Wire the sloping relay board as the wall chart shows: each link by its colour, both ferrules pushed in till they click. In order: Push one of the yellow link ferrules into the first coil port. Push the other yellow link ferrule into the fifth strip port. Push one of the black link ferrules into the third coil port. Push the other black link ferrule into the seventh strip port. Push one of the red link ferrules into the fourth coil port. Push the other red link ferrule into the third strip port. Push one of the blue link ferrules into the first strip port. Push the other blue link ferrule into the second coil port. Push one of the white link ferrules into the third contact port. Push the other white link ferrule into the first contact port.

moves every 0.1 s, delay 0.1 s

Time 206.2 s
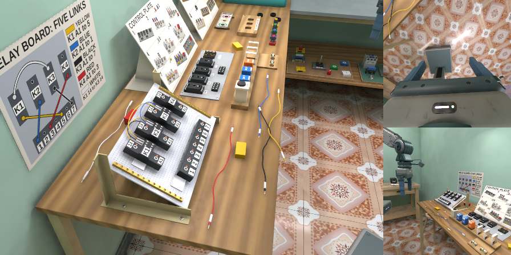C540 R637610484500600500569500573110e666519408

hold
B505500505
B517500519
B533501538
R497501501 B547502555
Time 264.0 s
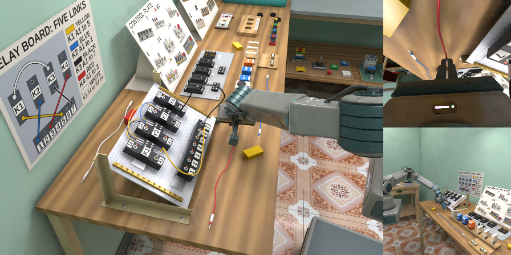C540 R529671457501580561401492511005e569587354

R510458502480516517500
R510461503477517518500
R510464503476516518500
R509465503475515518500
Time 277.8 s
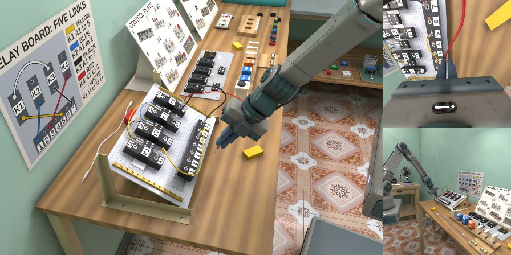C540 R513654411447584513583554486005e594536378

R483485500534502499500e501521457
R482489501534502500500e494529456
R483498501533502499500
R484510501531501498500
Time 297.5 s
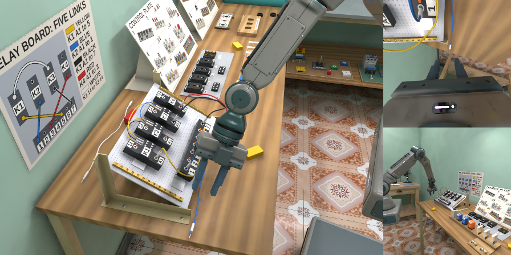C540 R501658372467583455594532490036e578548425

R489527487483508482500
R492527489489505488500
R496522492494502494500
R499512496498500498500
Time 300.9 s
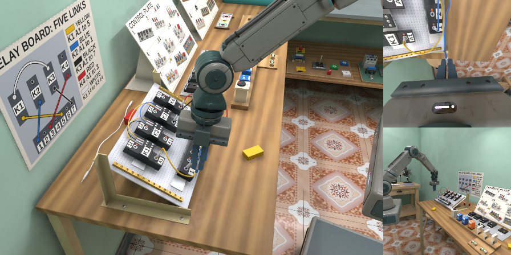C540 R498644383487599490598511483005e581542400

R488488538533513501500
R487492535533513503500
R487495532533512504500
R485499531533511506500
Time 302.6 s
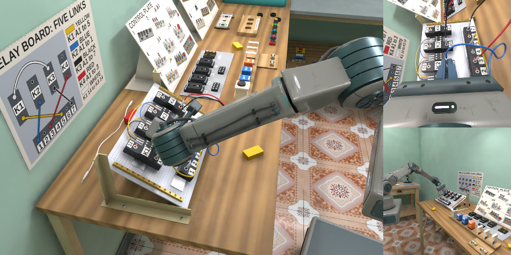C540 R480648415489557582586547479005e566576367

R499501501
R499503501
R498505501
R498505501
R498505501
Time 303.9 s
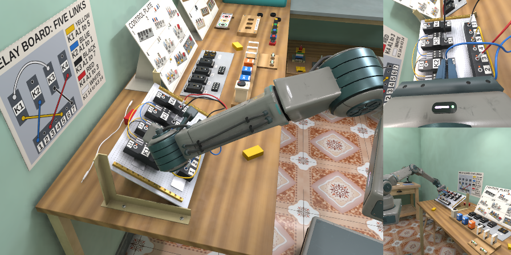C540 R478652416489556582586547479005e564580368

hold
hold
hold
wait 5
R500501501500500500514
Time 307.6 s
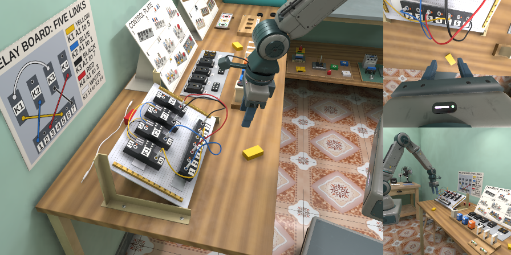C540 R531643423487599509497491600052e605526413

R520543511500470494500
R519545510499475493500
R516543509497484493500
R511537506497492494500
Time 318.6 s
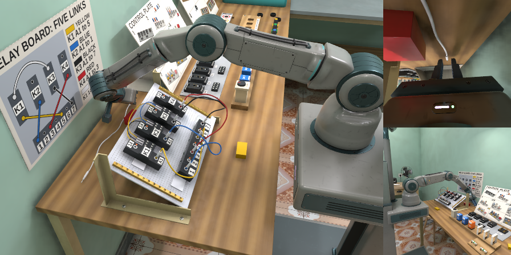C540 R439678495515570569402500521020e506593441

R500504500
hold
hold
R500502500499500500480
hold
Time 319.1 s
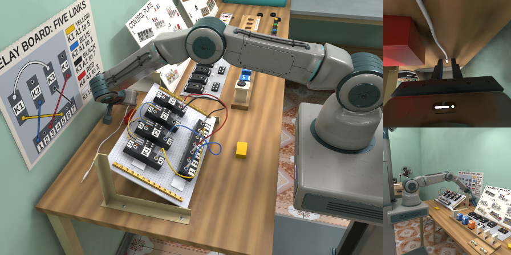C540 R439680496515570570402500521020e505595441

R500502500
hold
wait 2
R500490500500500501500
R500478499499500502500
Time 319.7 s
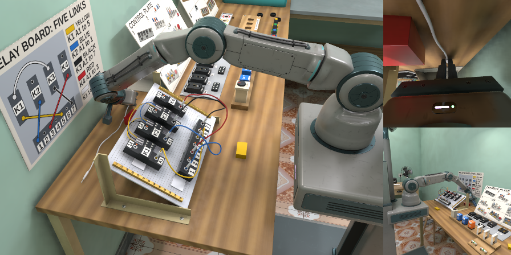C540 R439680495515571569402500521005e506595441

R499462495497499503500
R498455490492497503500e516457508
R499449485484494504500e524448518
R502447481476491504500
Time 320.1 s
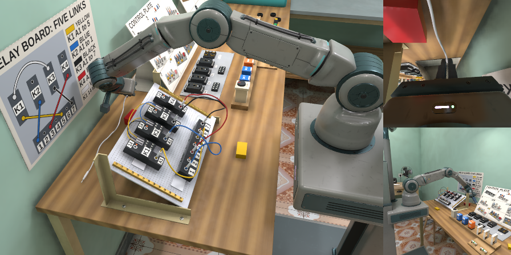C540 R438666493511575566402498519005e509582442

R508449476471487504500
R514453472470484503500
R522460468472481503500
R529466464473479503500
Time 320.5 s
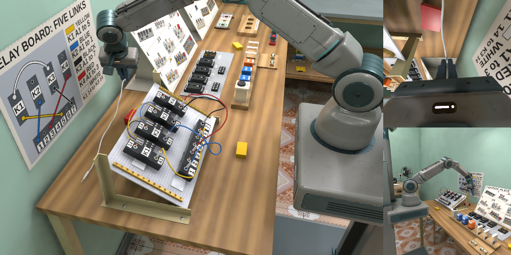C540 R441646484498594535400497503005e525560453

R535473459474478503500
R538479456474477504500
R539486453474477504500
R539490451475477505500
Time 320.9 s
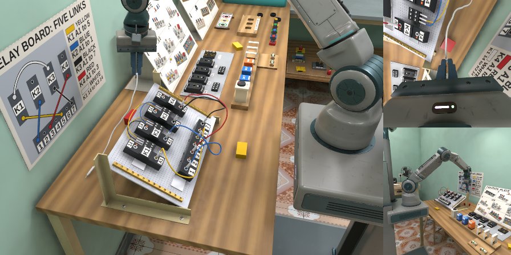C540 R455634468488599497404488475005e545546464

R537496449477478504500
R533502450480481503500e523507527
R525510458483486500500
R516515469486491498500
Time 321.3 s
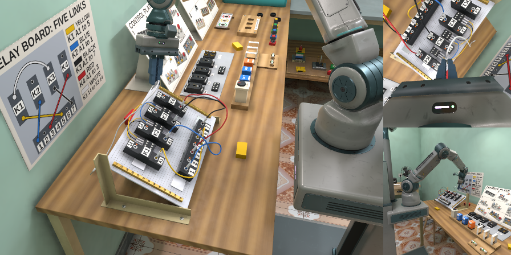C540 R470632447488592463416471454005e558544474

R505519482488496498500
R496519493491500498500
R495513500494501499500
R497506500
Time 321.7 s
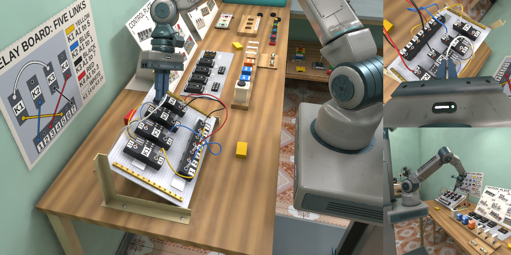C540 R473639438494585448419465453005e556552482

hold
R499501500
hold
hold
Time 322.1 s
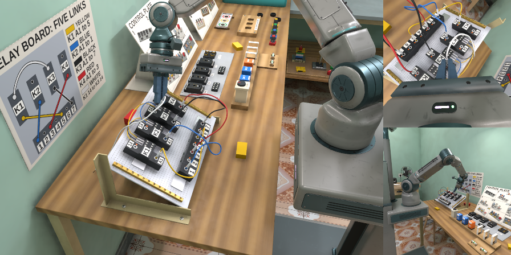C540 R472641438494584446419464454005e555554483

hold
hold
hold
hold
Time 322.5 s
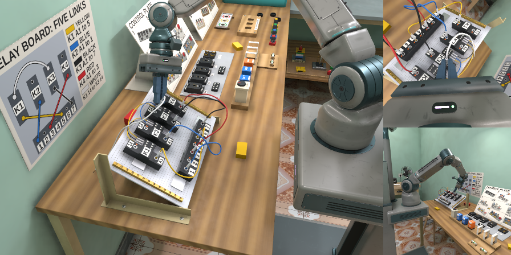C540 R472641439494584446419464454005e555555483

hold
R500501500
R499503500
R497504501
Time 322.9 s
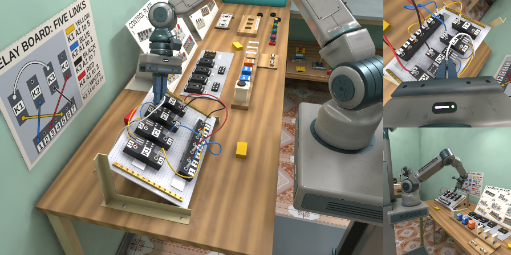C540 R472641439494584446419464454005e555555483

R497504501
R497505501
R498505501500501500500
R497505501
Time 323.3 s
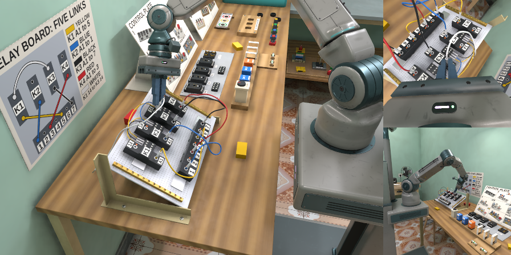C540 R471643439494584446419464454005e554556483

R498505500
R498505501
R498505501
R497505501
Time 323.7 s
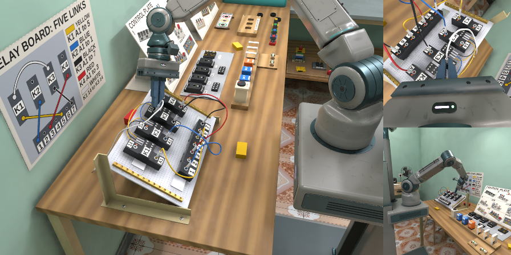C540 R470645439493584446419464455005e553557484

R500500500
hold
hold
hold
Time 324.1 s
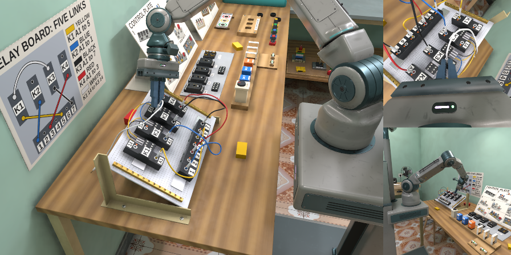C540 R470645439493584446419464455005e553558484

hold
hold
R501499499
R501498499
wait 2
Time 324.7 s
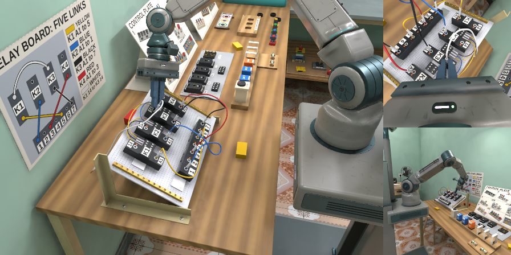C540 R470645439493584446418464455005e553557484

hold
R500500500
R500500500500500500500
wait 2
R501500500500500500514
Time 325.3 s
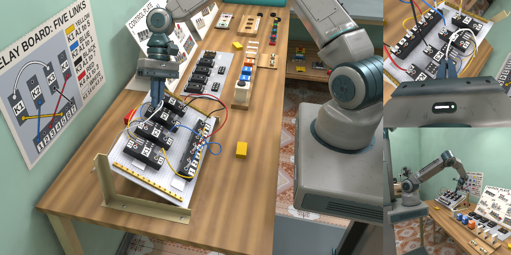C540 R470645439493584446418464455005e553557484

R501500500500500500512
R500499500
hold
R501496501
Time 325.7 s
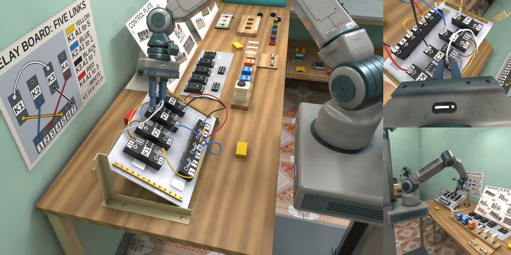C540 R470645439493584446418464455017e553557484

R504486503501499500500
R508473506505499501500
R510463508512499505500
R508458505518497508500
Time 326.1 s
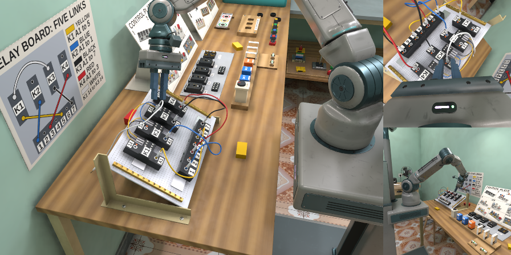C540 R472639441493585448419465453017e556553482

R498455499520490510500
R483462489519483511500
R466482479514476510500
R457502472510472508519
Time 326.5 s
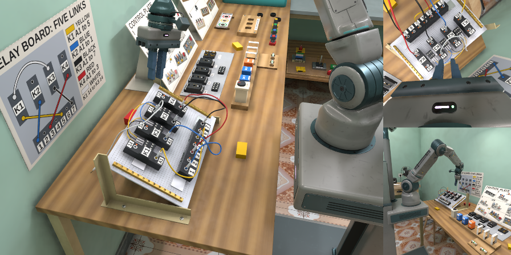C540 R469620439485595473435470430017e562538468

R452518470509470506500
R454526469511470505500
R455533468512470504500
R457539470513471504500
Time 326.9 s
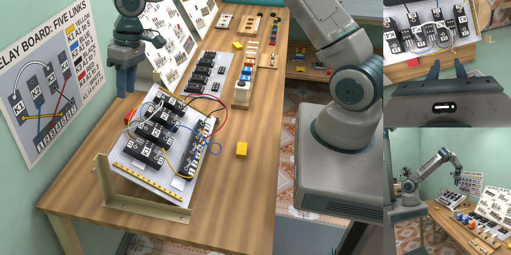C540 R450628426487597481473478406036e542548464

R459546473515472503500
R464549476515475501500
R471552480513480499500
R479551487509487498500
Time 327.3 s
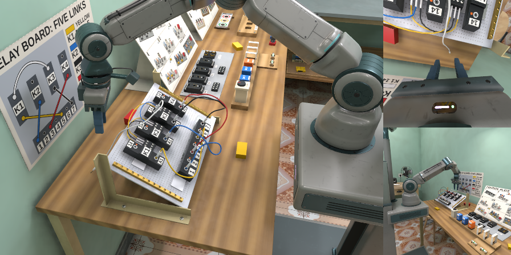C540 R434647415490599496511497401036e521564452

R488546494504495497500
R495540498500500496500
R499532500499502497500
R500523500499502498500
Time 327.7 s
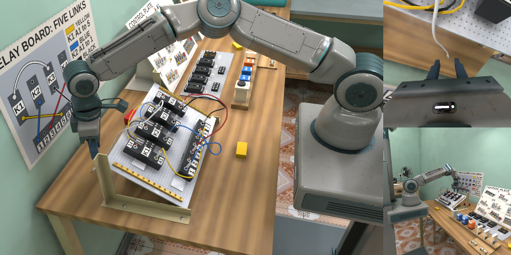C540 R429665412496600500519501402036e511579443

R500511500
hold
hold
hold
hold
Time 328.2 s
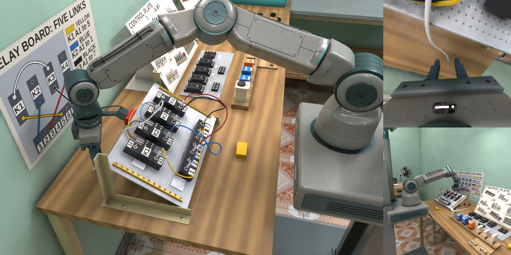C540 R429669412497600500517500402036e509583443

R497507499500499500484
R494513498500499499500
R493515497
R495512498500499499500
R498509499
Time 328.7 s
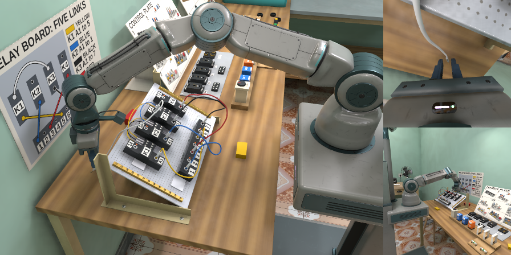C540 R427673412498600500518500402020e507587441

R499507500
hold
hold
R500500500500500500480
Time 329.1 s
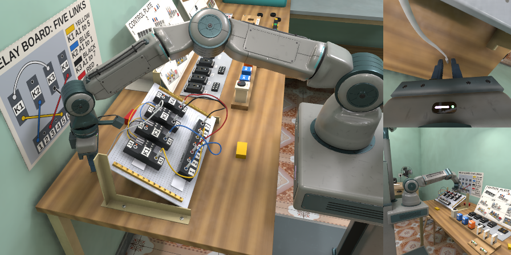C540 R427676412498600500519500402020e506590440

hold
hold
hold
hold
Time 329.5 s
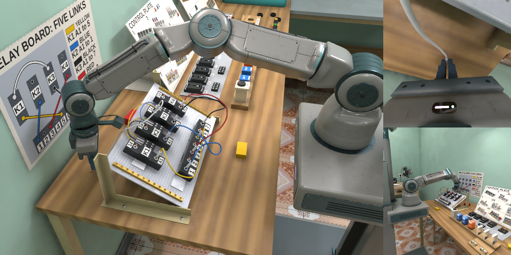C540 R427676411498600500519500402005e506590440

hold
R502493492500498500500
R505484484501497501500
R509470480500499501500
R513460483498504499500e509473502
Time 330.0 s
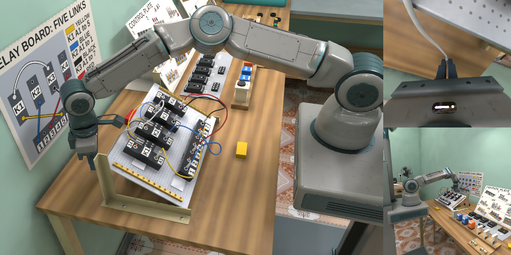C540 R428672407497600500522501402005e507587439

R518450488495515496500e513470508
R523445492492524494500
R526442495490529492500
R529442497491530491500
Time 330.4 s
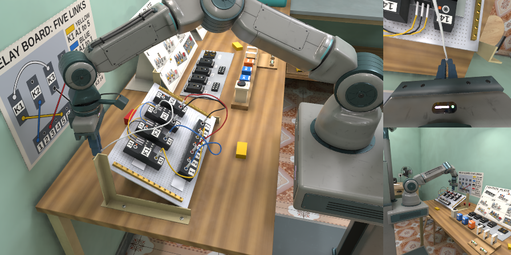C540 R436651402502600492497492400005e512574441

R535445498493527490500
R543450496496522490500
R550468496499511488500
R551488495501501486500
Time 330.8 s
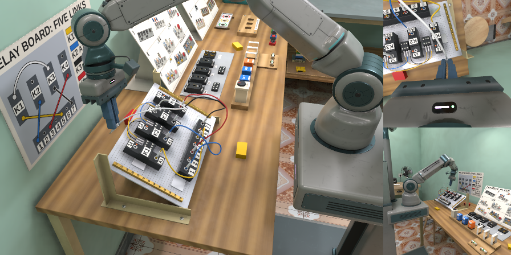C540 R451629401510598482461487409005e523558447

R538512497500498488500
R522526499498499492500
R506528502498500496500
R496523502
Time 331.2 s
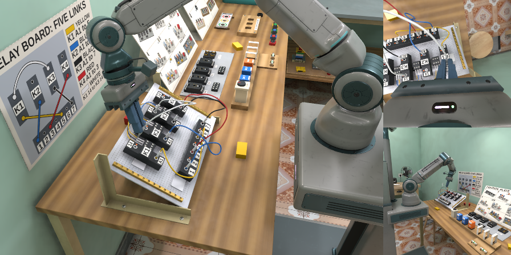C540 R465635400524595482461492408005e527554449

R494514501
R496506501
R499501501
R500501501
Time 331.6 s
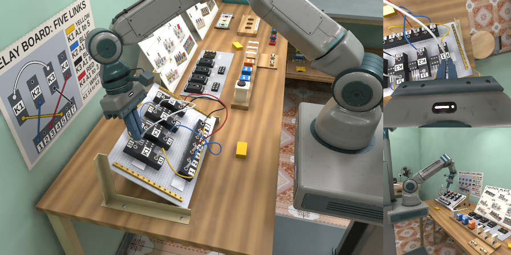C540 R463640401524595481461492408005e524558450

hold
hold
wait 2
R499502500
R498504500
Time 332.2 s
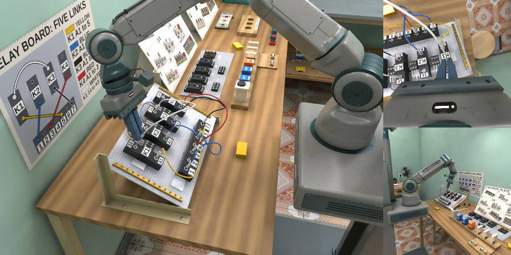C540 R463640401524595481461492408005e524558450

R497506501
R498506501
R498505501
R498505501
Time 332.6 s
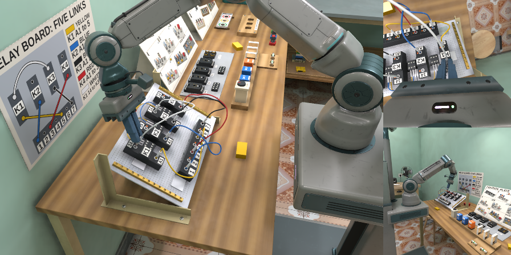C540 R462642401524595481461492408005e523559450

R497505500
R497505500
R498505500
R498505500
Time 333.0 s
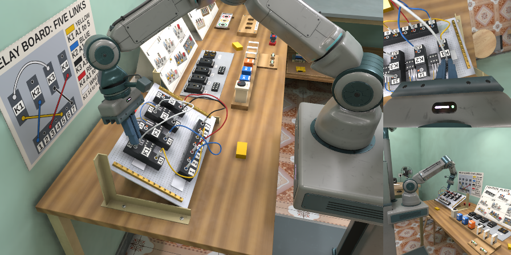C540 R461644402524595482461492408005e522561450

R497506501
R500500500500500500500
hold
hold
